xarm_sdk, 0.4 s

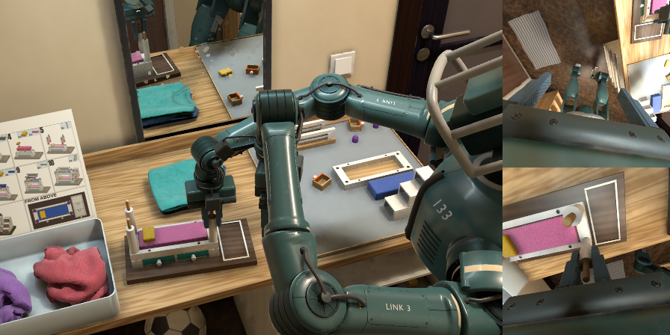R 594 -133 134, 1 0 -100, -92 -38 -1, 19. L 405 95 435, 0 0 -100, 0 -100 0, 110. Base. Camera 272 872 1205, 17 -74 -65, -98 -21 -1
right.set_servo_cartesian([593.8, -133.0, 133.6, -179.5, 0.1, -67.4])
right.set_gripper_position(145)
left.set_servo_cartesian([405.2, 95.2, 435.1, 180.0, 0.0, 0.1])
left.set_gripper_position(850)
base.move(0.0, 0.0, 0.0)

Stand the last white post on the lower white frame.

right.set_servo_cartesian([593.8, -133.0, 131.6, -179.5, 0.1, -67.4])
right.set_gripper_position(292)
left.set_servo_cartesian([405.8, 95.3, 434.6, 180.0, 0.0, 0.1])
base.move(0.2, 0.1, 0.0)
